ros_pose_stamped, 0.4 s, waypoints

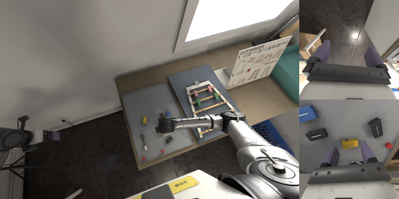R 265 -120 59, 0 0 -100, -100 -1 0, 60. L 386 472 211, 0 0 -100, 0 -100 0, 94. Base. Head -18 69. Camera 213 -17 800, 35 -11 -93, -31 -95 0
right_pose: {position: {x: 0.2650, y: -0.1198, z: 0.0585}, orientation: {x: 0.712, y: -0.702, z: 0.001, w: 0.001}}
right_gripper: {position: 0.0603}
left_pose: {position: {x: 0.3862, y: 0.4722, z: 0.2113}, orientation: {x: -1.000, y: 0.000, z: 0.000, w: 0.001}}
left_gripper: {position: 0.0940}
base: {forward: 0.0000, left: 0.0000, turn_left: 0.000}
head: {pan: -0.314, tilt: 1.198}

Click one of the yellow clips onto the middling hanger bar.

right_pose: {position: {x: 0.2621, y: -0.1094, z: 0.0439}, orientation: {x: 0.712, y: -0.702, z: 0.000, w: 0.000}}
left_pose: {position: {x: 0.3861, y: 0.4714, z: 0.2109}, orientation: {x: -1.000, y: 0.000, z: 0.000, w: 0.000}}
base: {forward: 0.0000, left: -0.0001, turn_left: 0.000}
